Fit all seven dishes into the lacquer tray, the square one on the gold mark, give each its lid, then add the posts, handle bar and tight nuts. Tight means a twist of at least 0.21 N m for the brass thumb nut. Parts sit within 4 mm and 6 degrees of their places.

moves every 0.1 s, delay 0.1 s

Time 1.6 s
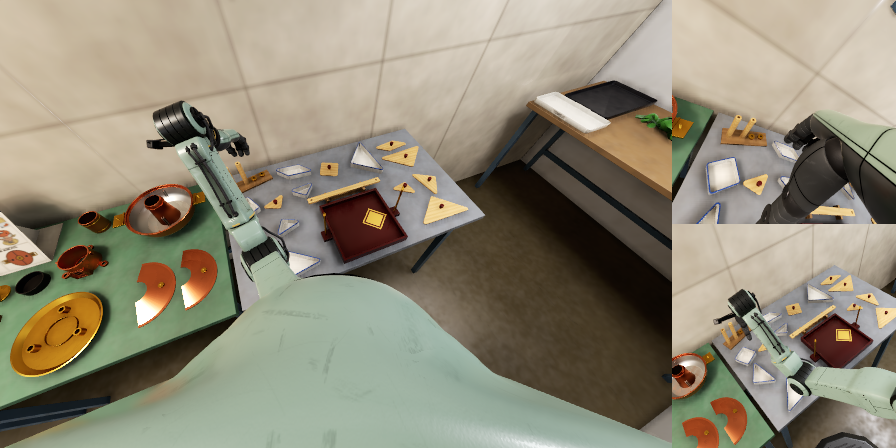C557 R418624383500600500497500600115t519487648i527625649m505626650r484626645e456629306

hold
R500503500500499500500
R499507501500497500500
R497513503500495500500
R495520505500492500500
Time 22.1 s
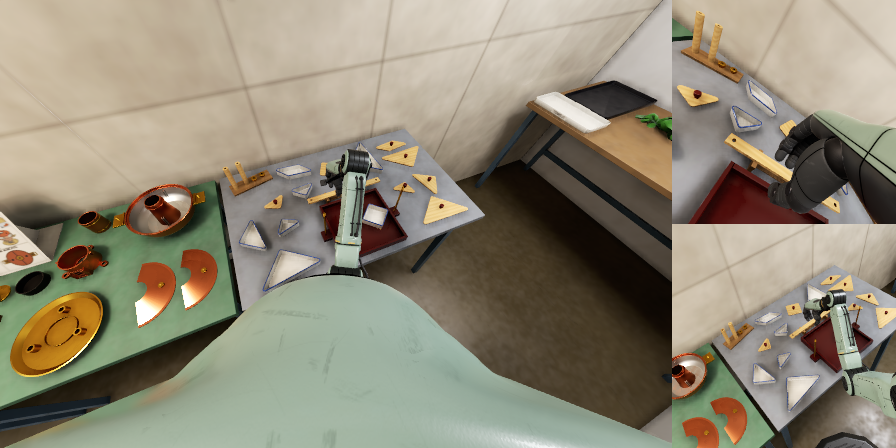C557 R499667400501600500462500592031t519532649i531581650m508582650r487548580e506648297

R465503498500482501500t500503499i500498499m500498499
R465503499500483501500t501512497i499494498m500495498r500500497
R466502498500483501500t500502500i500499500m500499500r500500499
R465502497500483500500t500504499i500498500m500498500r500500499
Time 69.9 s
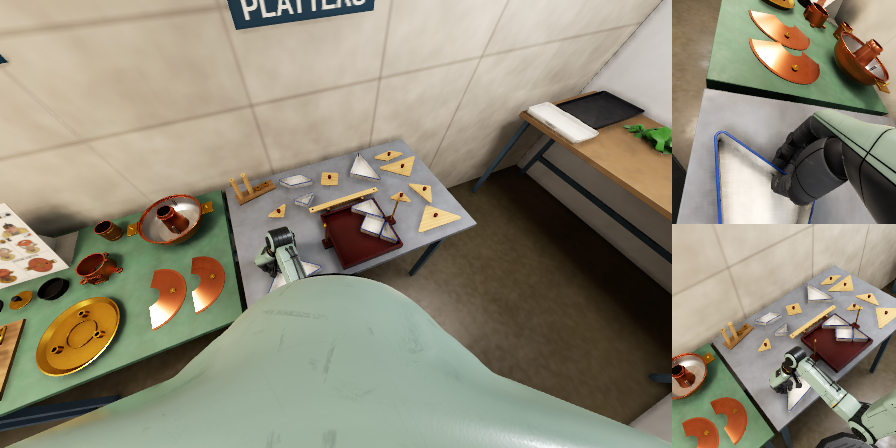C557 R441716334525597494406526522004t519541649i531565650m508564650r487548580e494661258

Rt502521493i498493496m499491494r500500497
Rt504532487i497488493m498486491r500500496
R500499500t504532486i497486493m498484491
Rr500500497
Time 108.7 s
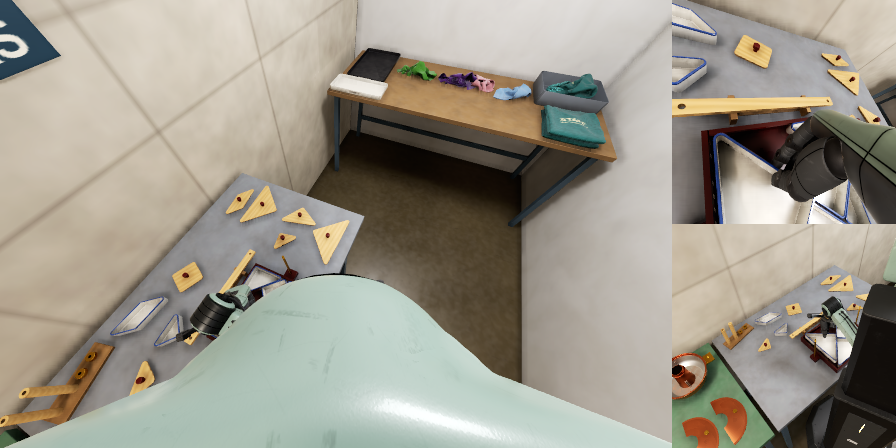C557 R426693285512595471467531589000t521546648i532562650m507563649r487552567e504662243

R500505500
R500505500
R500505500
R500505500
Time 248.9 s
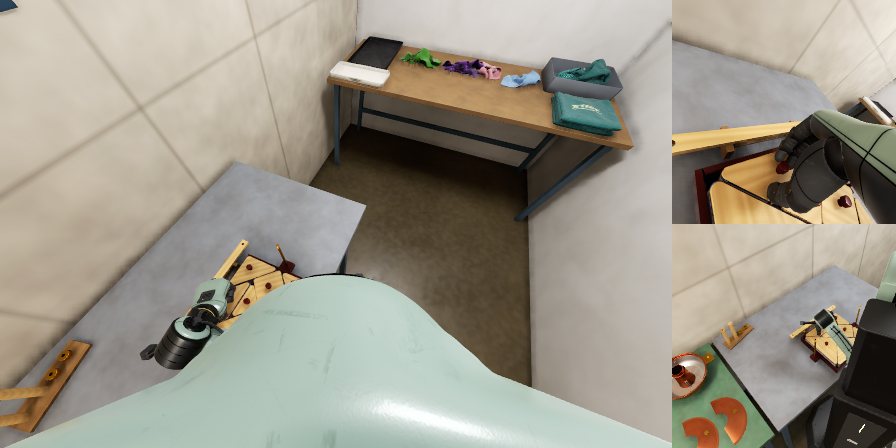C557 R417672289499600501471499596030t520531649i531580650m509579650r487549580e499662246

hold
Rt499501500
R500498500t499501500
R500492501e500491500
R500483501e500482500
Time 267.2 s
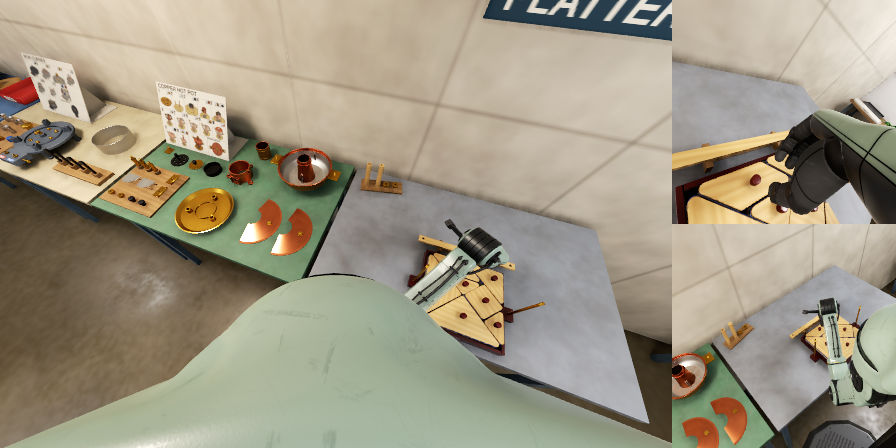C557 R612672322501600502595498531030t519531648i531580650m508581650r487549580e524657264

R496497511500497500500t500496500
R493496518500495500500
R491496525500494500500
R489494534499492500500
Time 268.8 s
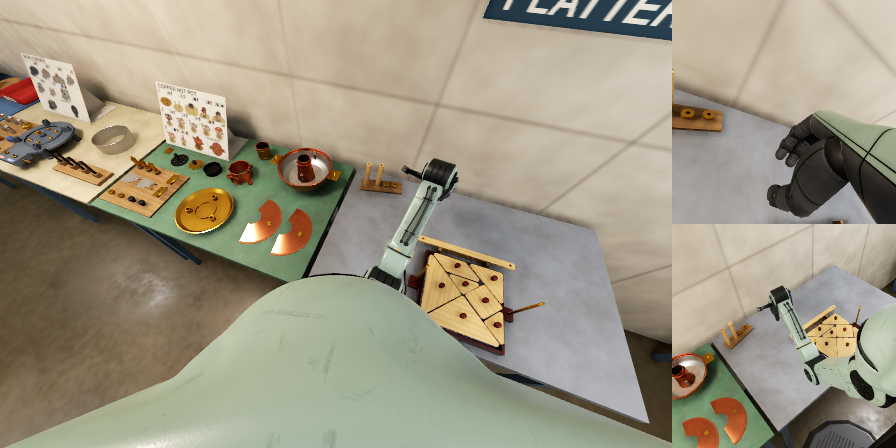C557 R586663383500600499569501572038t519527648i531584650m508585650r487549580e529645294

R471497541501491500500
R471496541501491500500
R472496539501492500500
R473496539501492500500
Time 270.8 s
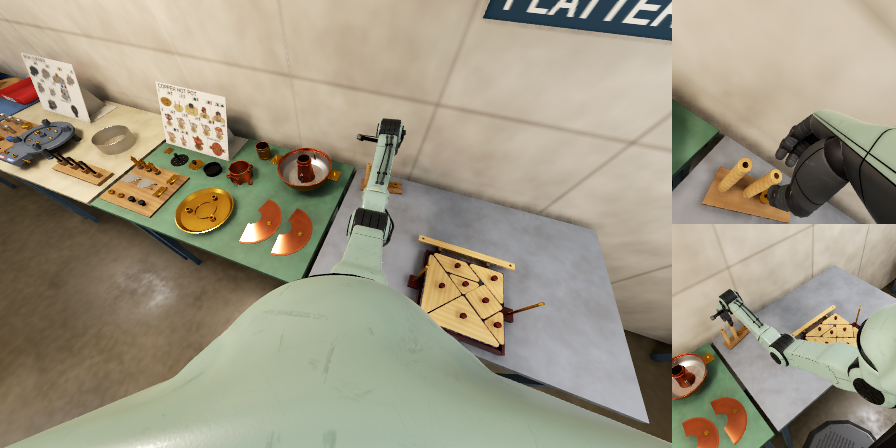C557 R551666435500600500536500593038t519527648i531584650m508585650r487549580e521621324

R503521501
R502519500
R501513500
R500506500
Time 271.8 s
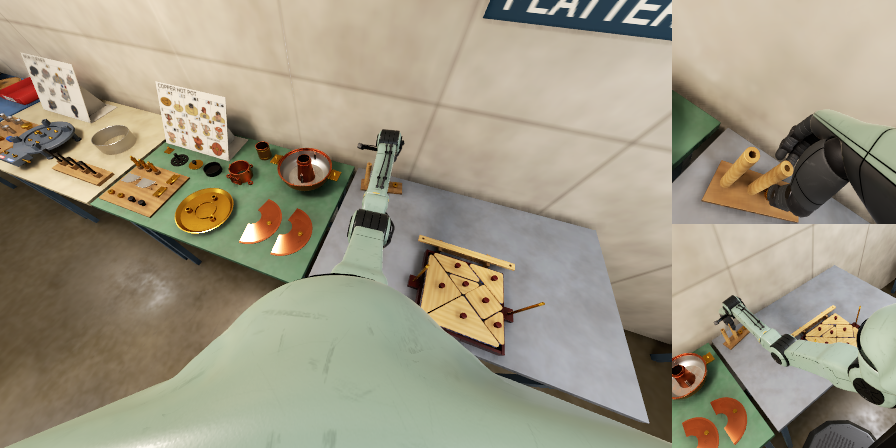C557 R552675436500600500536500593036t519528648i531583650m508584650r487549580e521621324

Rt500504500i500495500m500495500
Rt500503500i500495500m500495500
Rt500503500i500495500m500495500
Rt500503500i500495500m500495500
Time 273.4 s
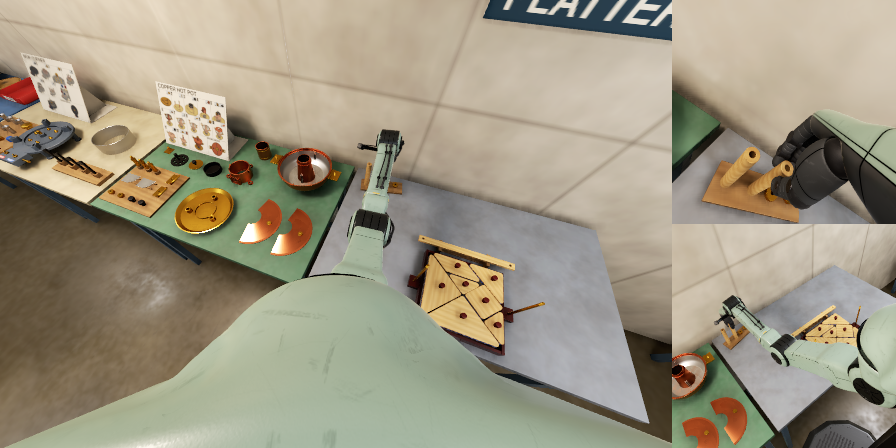C557 R552675436500600500536500593010t519539648i531570651m508567649r487549574e521621324

R500490499e500491500
R500484500t503518494r500501497e500484500
R500479500e500480501
R500474500m500494497r500501497e500479501
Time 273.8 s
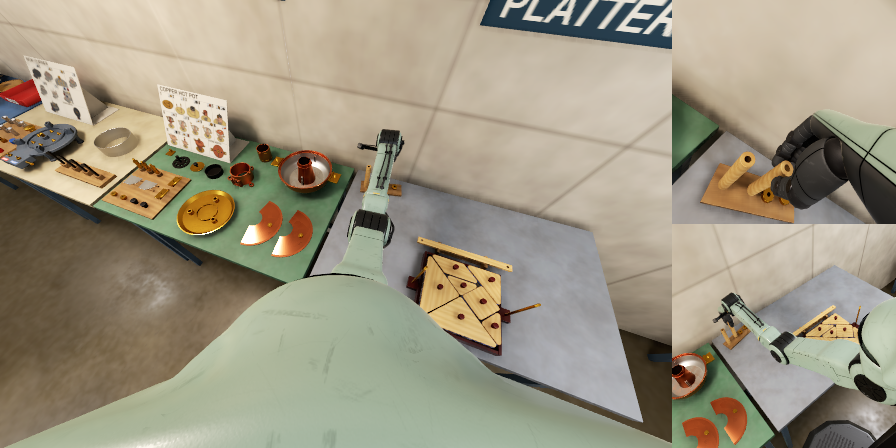C557 R552674436500600500536500593010t519539648i531569651m508567649r487550571e521623324

R500476500e500480500
R500480499e500480500
R500479499i497487495r500501499e500479500
R500478500e500478500
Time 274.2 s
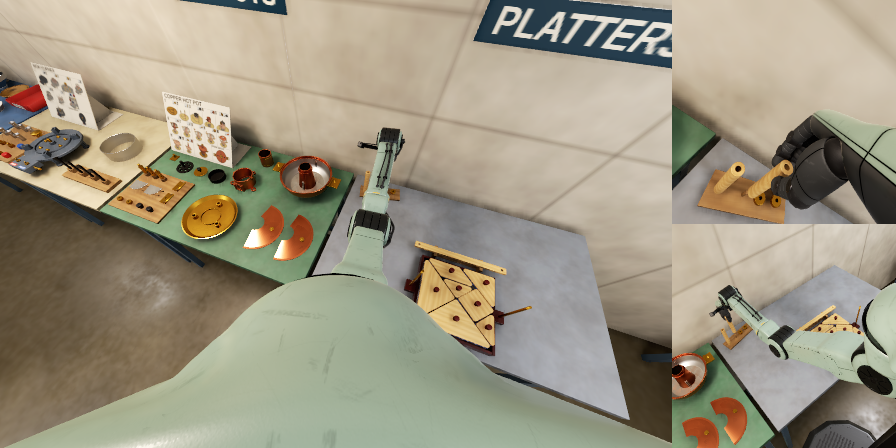C557 R552673436500600500536500593010t519539648i532570651m508567649r486551568e521623324

R500479500e500478500
R500480500e500478500
R500479500e500479500
R500479500e500480500
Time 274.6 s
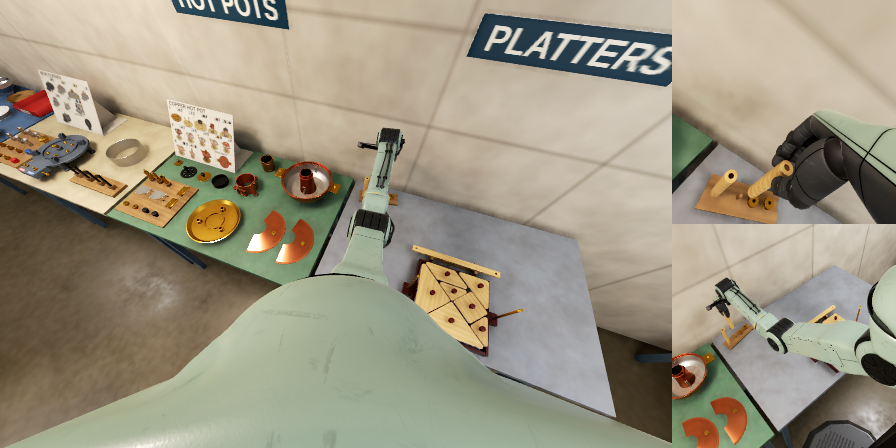C557 R553673436500600500536500593010t519539648i531569650m508567649r486552568e521621324

R500480500e500480500
R500480500e500480500
R500480500e500480500
R500482500e500480500
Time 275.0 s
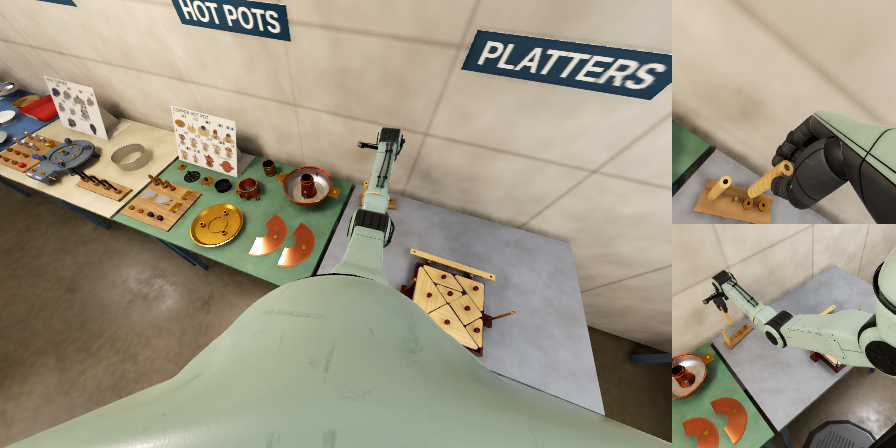C557 R553673436500600500536500593010t519539648i531569650m508567649r486552568e521622324

R500486500e500480500
R500493500e500488499
hold
hold
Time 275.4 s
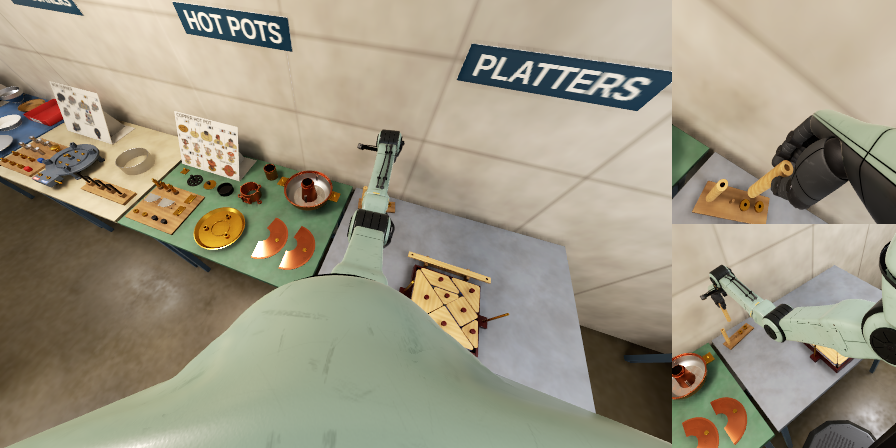C557 R553675436500600500536500593010t519539648i531569650m508567649r486552568e521621324

hold
hold
R500499499
R502499495
R506499490500501500500
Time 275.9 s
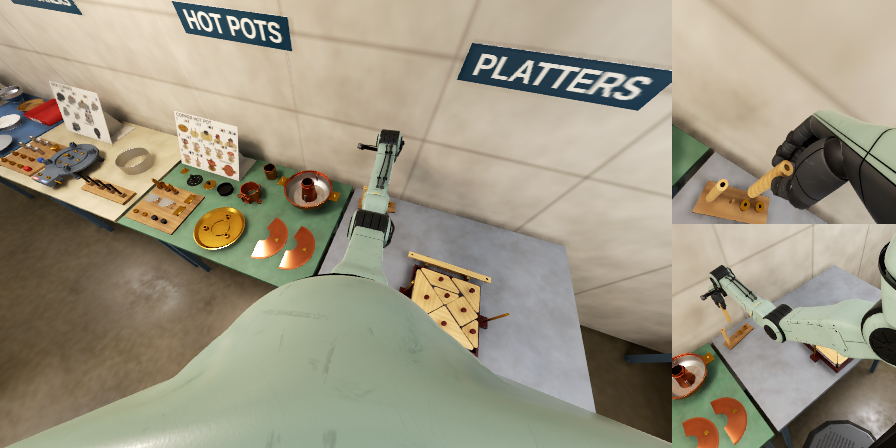C557 R553675436500600500536500593010t519539648i531569650m508567649r486552568e521622324

R511499483500502501500
R516498477500502501500
R520497469500503500500t504519494i497486495
R523496464501504500500t504522493i496485494m500493497
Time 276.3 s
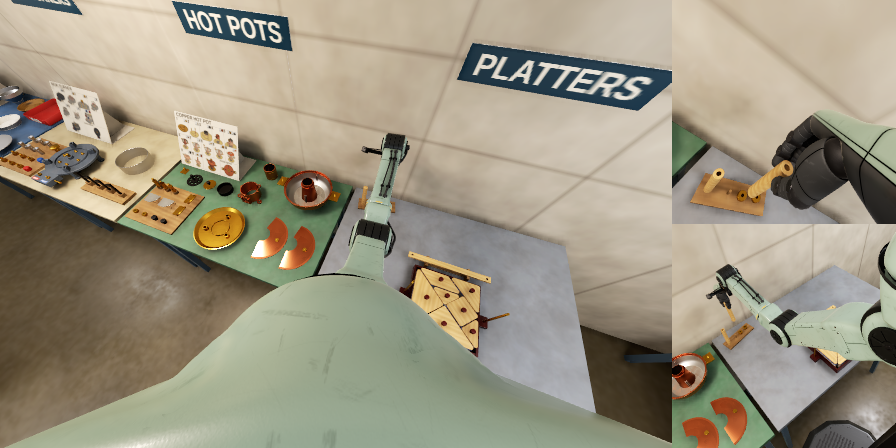C557 R557674429500600500538500592010t519539648i531569650m508567649r486552568e523627318

R525496461501504500500t504525491i496483493m500492496
R526495460500504500500t504526491m499491496
R527494459499504500500i497482493m499491496
R528494459500504501500
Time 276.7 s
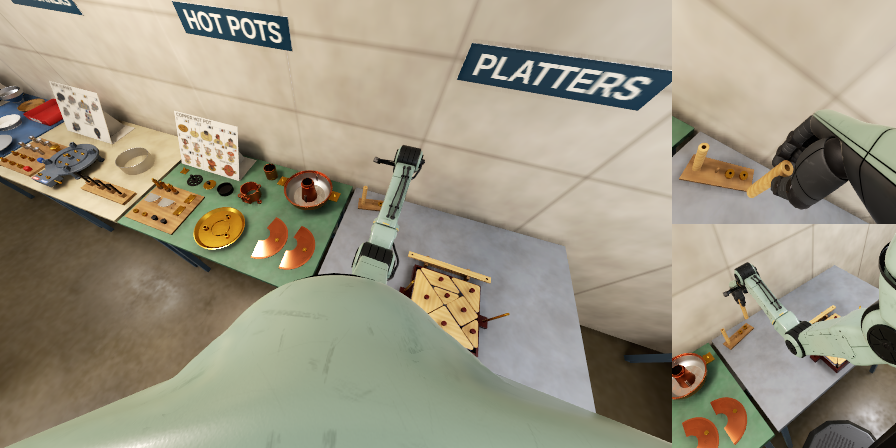C557 R568672412500600502544498590010t519539648i531569650m508567649r486552568e525638306

R529496460500504501500
R530498459499504500500
R529497459499504500500
R526495460500504500500
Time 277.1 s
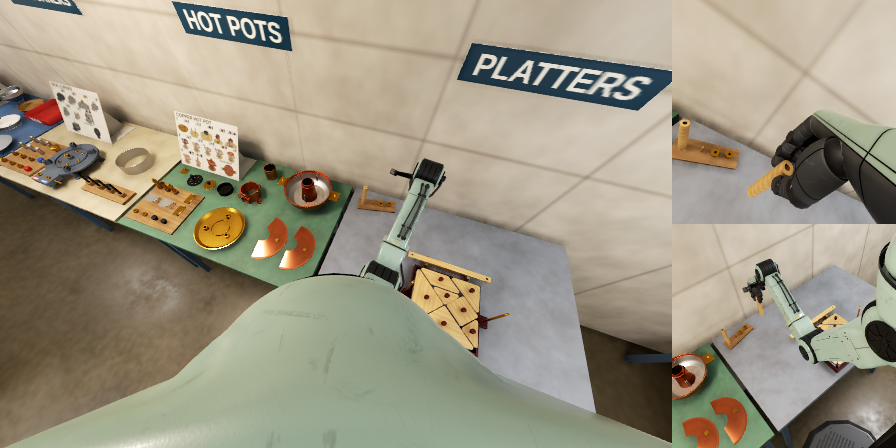C557 R580670394500600503549498587009t518540648i532568650m508567649r486552568e528644295

R526495460500504500500
R527496460500504501500
R528496460500504501500
R529496460500504500500
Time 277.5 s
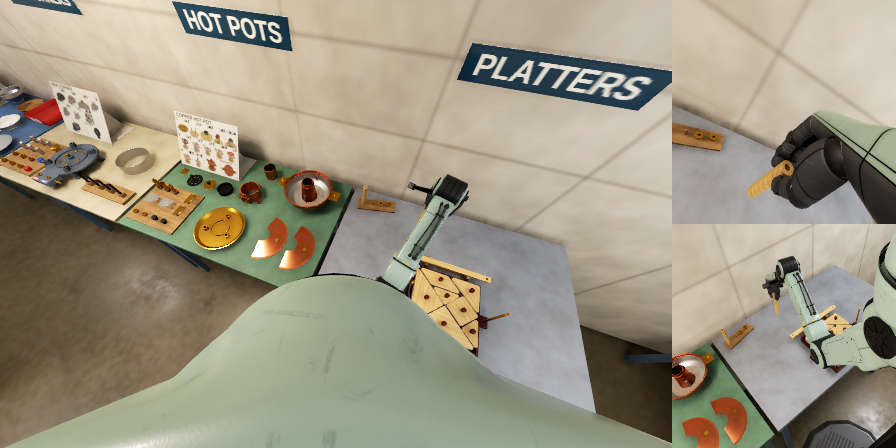C557 R592668376500600504554497584009t518540648i532568650m508567649r486552568e531648286

R528497459500504500500t506525491
R527498459500504500500
R526497458499505500500
R526497457499505500500t505523492m500493497
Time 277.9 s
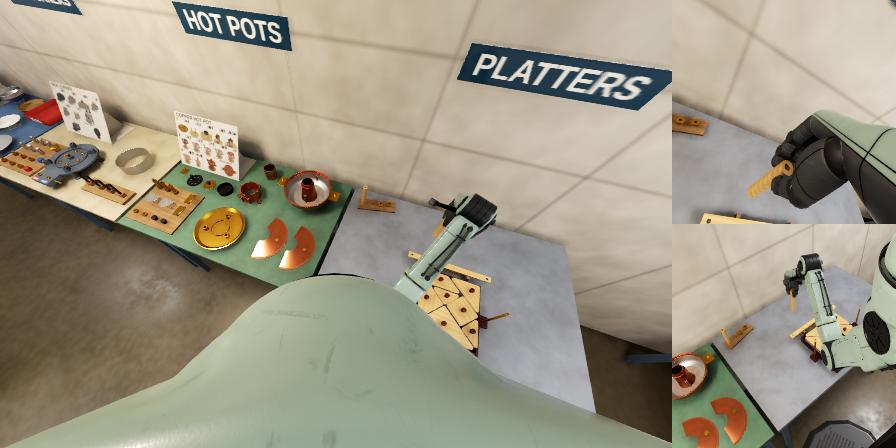C557 R604667358500600505559496580009t519540648i532568650m507567649r486552568e533651277

R527499458500504500500t505520493i496485493m500494497
R527501458500505500500t505518494i496485494m500495498r500500499
R525501457499505500500t505519494
R524500457499505500500t505521493m500494498
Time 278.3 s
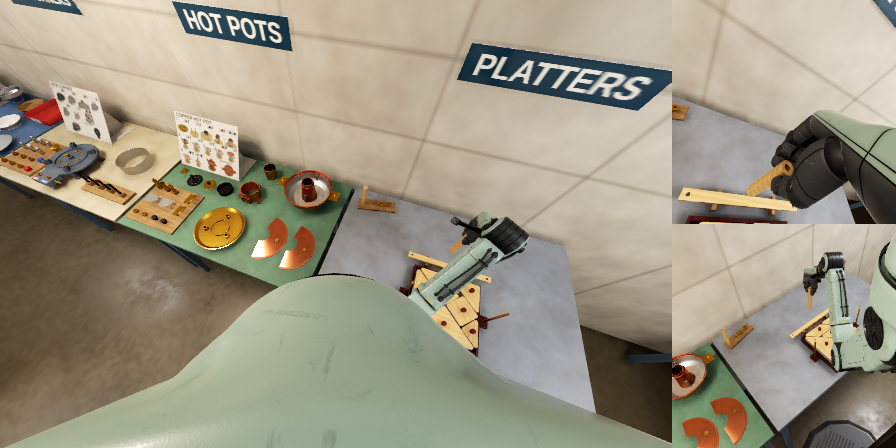C557 R616667339500600505565496576009t519539648i532568650m508567649r486552567e536652270

R525498458499505500500t505522492i496484493m500493497
R525498458499505500500t505523492i496483493
R526499458500505500500
R526500458500504500500t505525491i495482492m499491496
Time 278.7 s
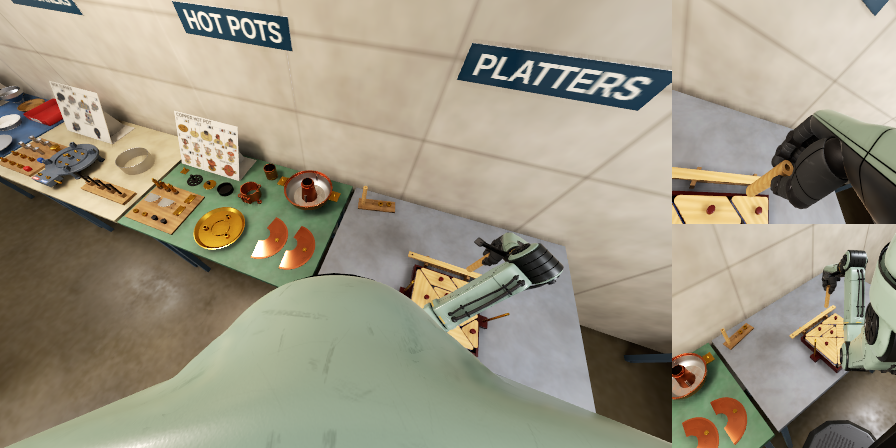C557 R627666321500600505571496571009t519540648i532569650m508567650r486552567e539652263

R527500459499504500500
R529501461499505499500
R527501462500505499500m500492496
R524501463500504500500
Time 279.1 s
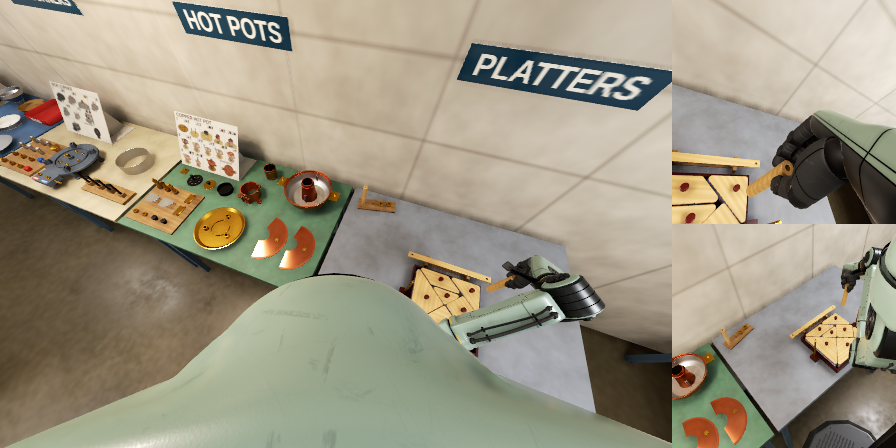C557 R639666303501600505575496566009t519539648i530569650m507566649r486552567e545651258

R520502468499503500500
R515503475
R509504483
R506502490t504523492i497482493m500494497
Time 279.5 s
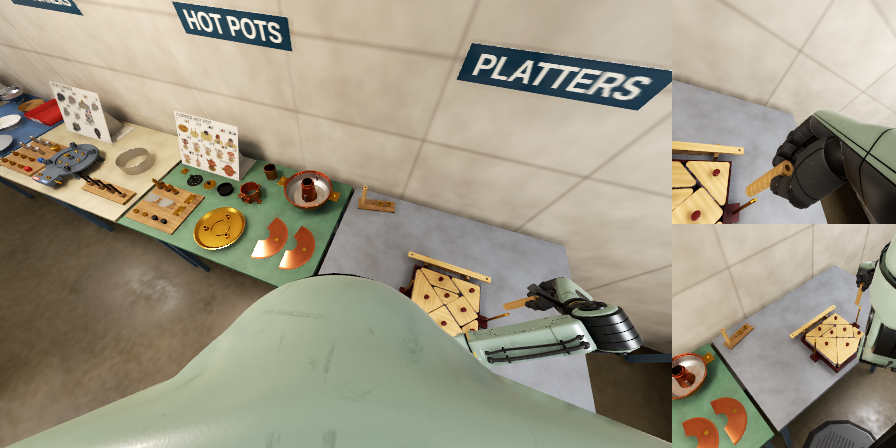C557 R647668288500600504578497563009t520539648i530569650m508566649r486552567e549649253

R503501495t503521493i497483494m500495498
Rt503518494i497485494m500497498
Rm500496498
hold
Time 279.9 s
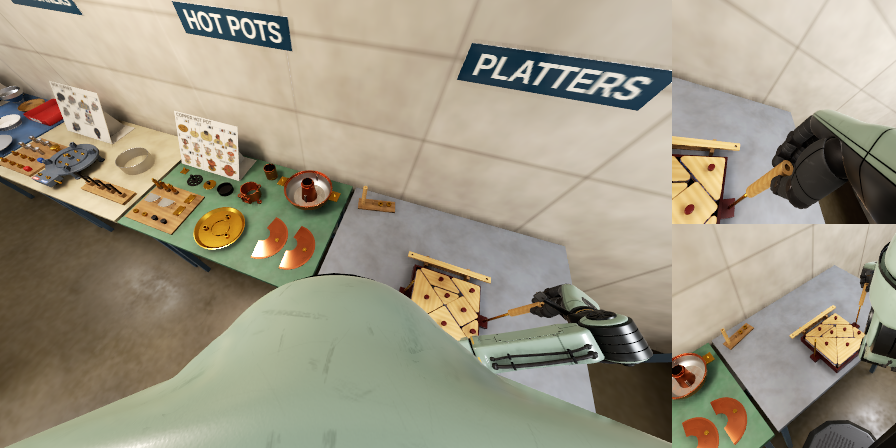C557 R649668285501600504578497563010t519539648i531569650m508567650r486552567e550648252

hold
R500504500e499505500
R500511500e499511500
R499514500e499515500
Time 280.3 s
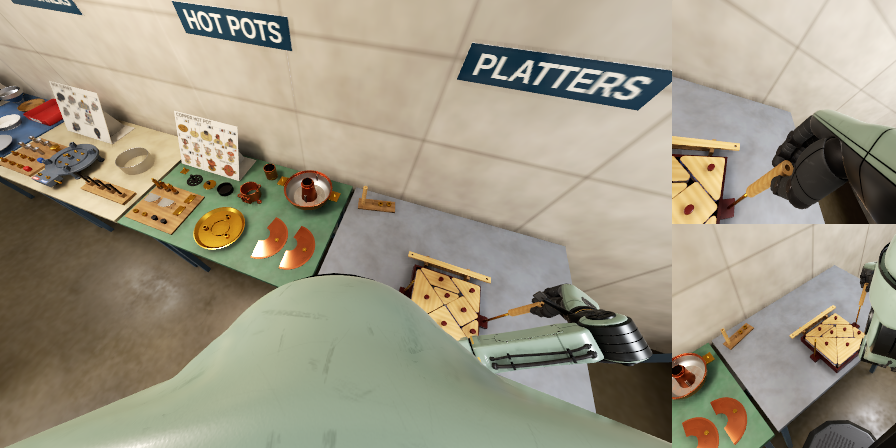C557 R649668285501600504578497563010t519539648i531569650m508567650r486552567e550648252

R500510500e500511500
hold
hold
R499499500
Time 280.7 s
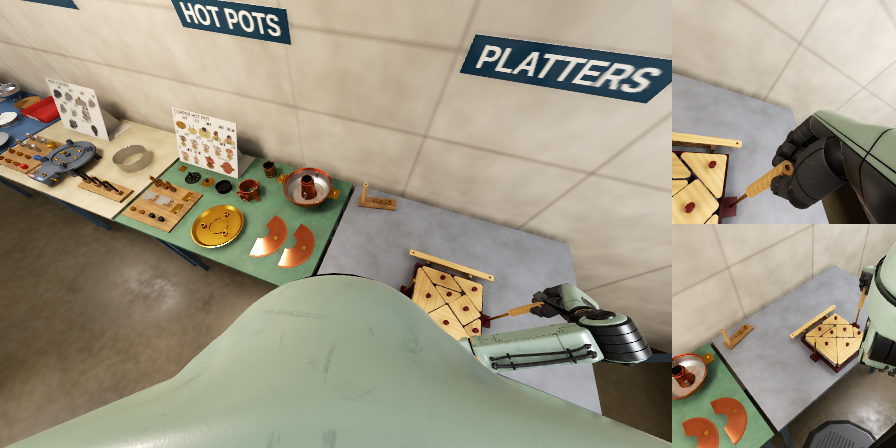C557 R649668285501600504578497563010t519539648i531569650m508567650r486552567e550648252

hold
hold
R499504501499500499500
R498508502499500498500
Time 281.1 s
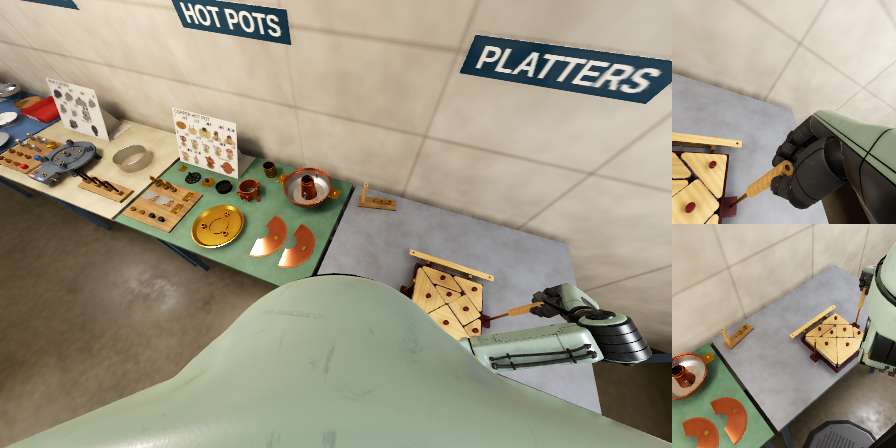C557 R649668285501600504578497563010t519539648i531569650m508567650r486552567e550648252

R497510502499500498500
R497509501499500498500
R498506500
Rt503520493i497484493m500495498
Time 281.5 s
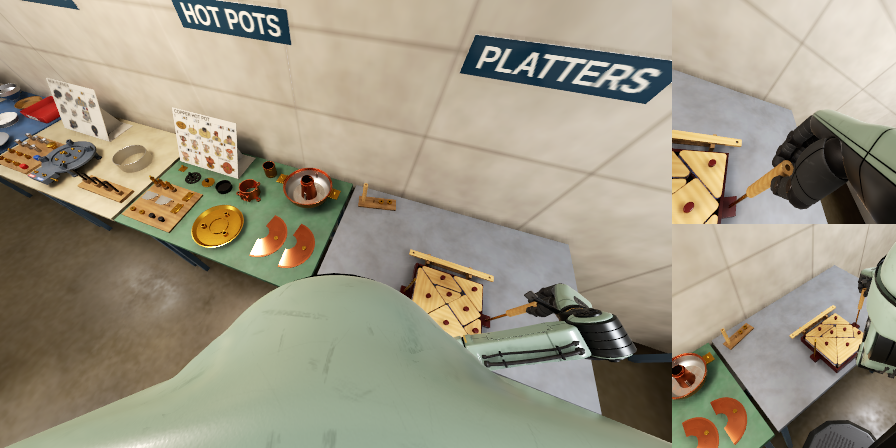C557 R649671286504600503578495563010t519539648i531569650m508567649r486552567e547650252

Rt503523492i497483493m500494497
Rt503518494i497485494m500496498
hold
R499502500t504517495e500504500
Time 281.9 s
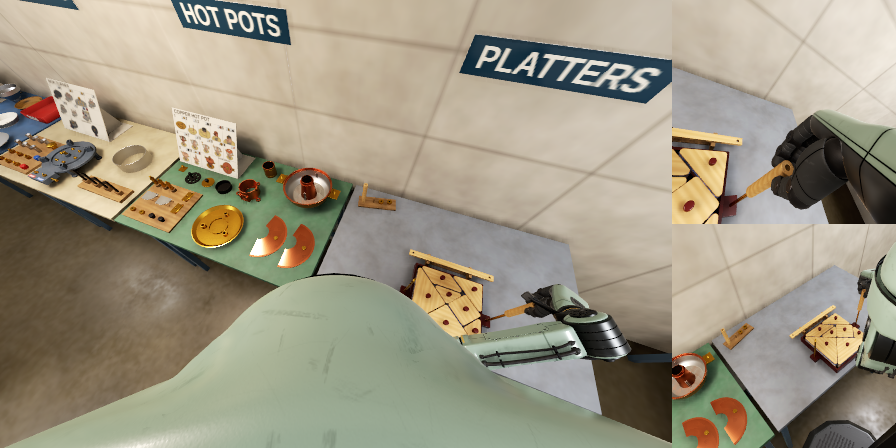C557 R648673286504600502578495563009t518539648i532568650m508567649r486552567e546650252

R499509500e500510501
R500517500e500517500
R501523500e499521500
R500527500e498522500
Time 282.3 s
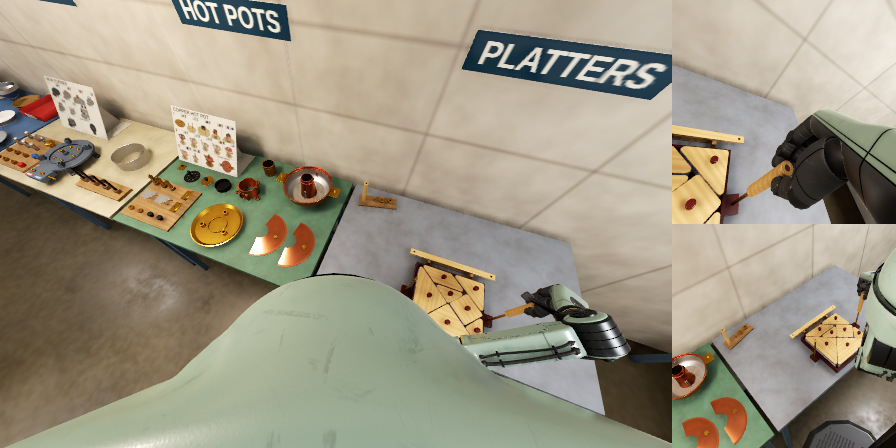C557 R648673286504600502578495563010t519539648i532568650m508567649r486552567e546650252

R499524500e498521500
R499520500e499520500
R500519500e500520500
R500519500e500520500
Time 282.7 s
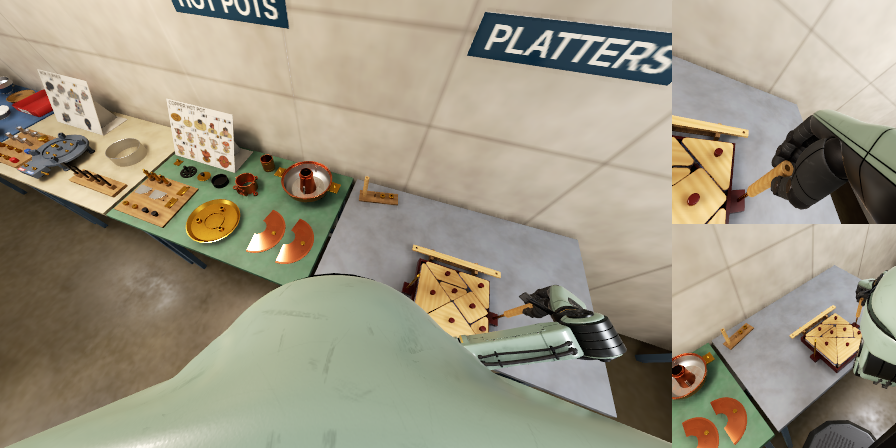C557 R648674286504600502578495563010t519539648i532568650m508567649r486552567e546651252

R500519500e500520500
R499518500e500520500
R499520500e499520500
R499520500t504519494i496484494e500520500
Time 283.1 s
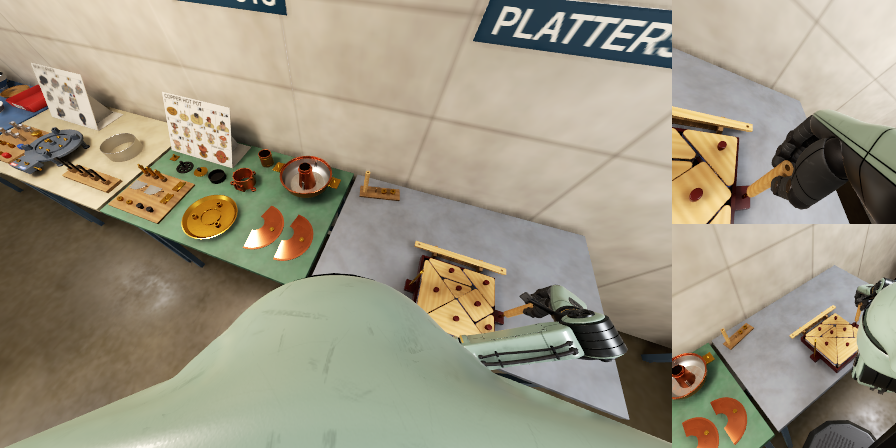C557 R648674286504600502578495563010t519539648i532568650m508567649r486552567e546652252

R499520500t504520493m500494498e500521500
R499516500t505523492i496482493m500493497e501521501
R499510500t505525491i496481492m499492497e502515501
hold
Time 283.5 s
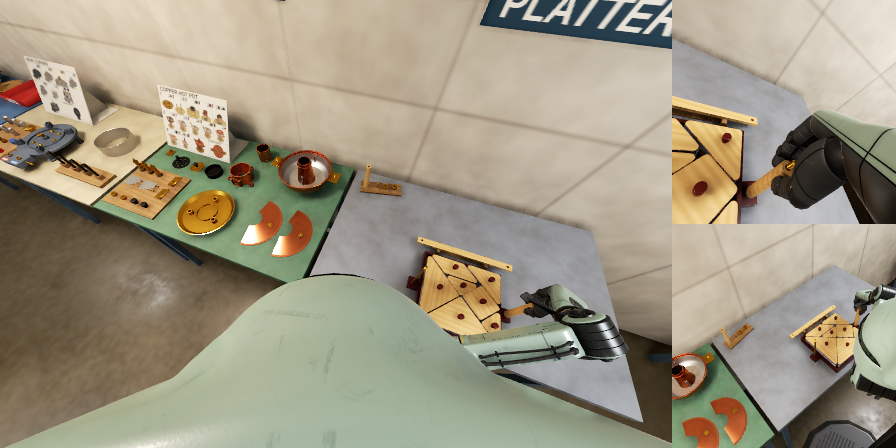C557 R648673286504600502578495563010t519540648i531569650m508568650r486552567e546650252

Rt505523492
Rt506525491m500491496
hold
hold
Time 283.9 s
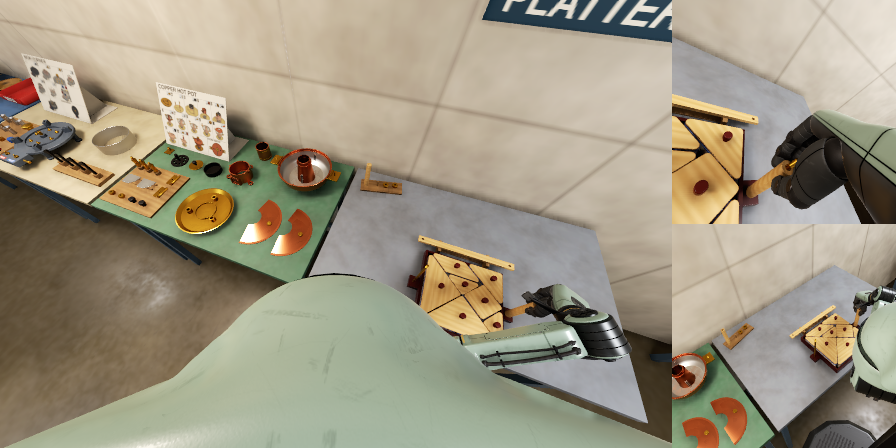C557 R648672286504600502578495563009t519540648i532568650m508567650r486552567e546650252

R499503500i495481491
R499505500
R499504500
hold
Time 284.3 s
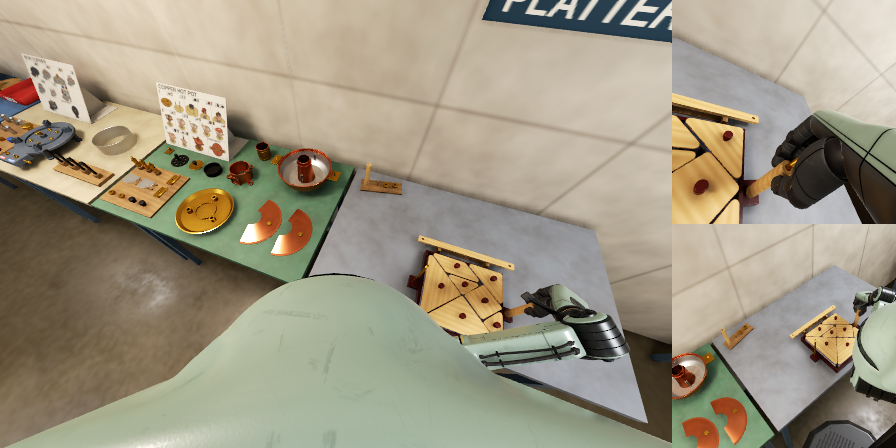C557 R648673286504600502578495563009t519540648i532568650m508567650r486552567e546650252

hold
Rt505519494i496484494m500495498
Rt504514496i496487495m500497499
Rt504511497i497489496m500498499
Rt504509498i498491497m500498499
Rt504507498i498492497m500499499
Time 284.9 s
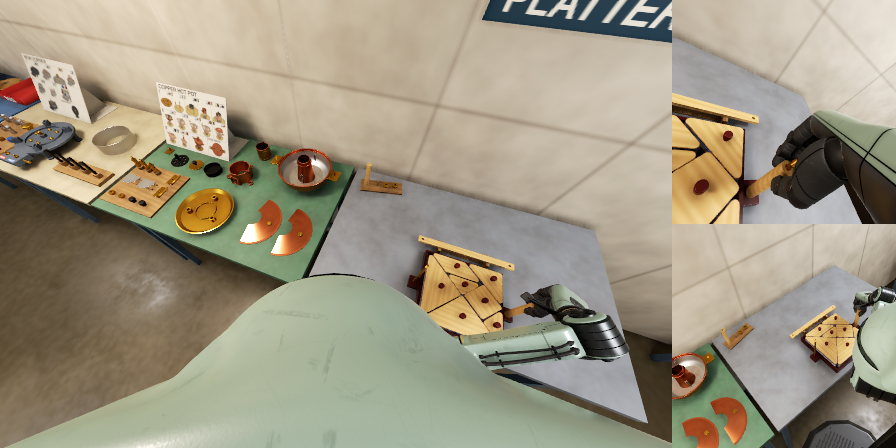C557 R648673286504600502578495563010t519539648i531569650m508568650r486552567e546650252

Rt503506499
Rt502505499i499494498m500499500
Rt500502500i500498500m500499500
Rt499500500i501500500m500500501
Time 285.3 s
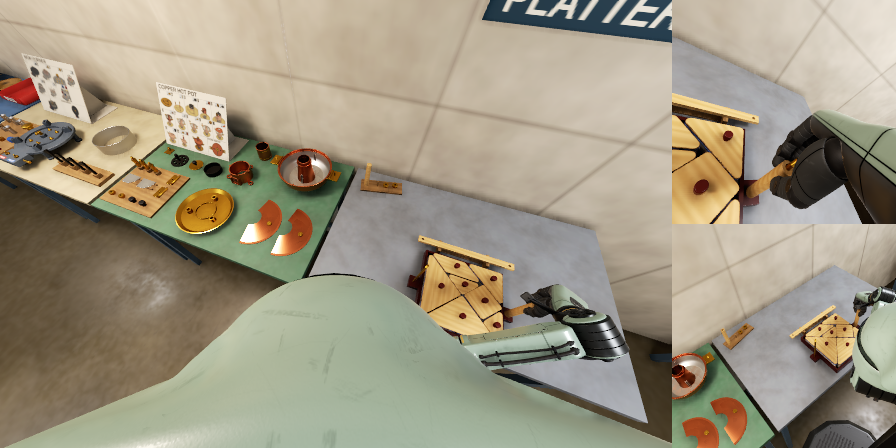C557 R648673286504600502578495563011t520538648i531569650m508568650r486552567e546650252

Ri500501500m500501500
Rt500499500
Ri499501499m500501499
Rt500497500i499503500m500503500
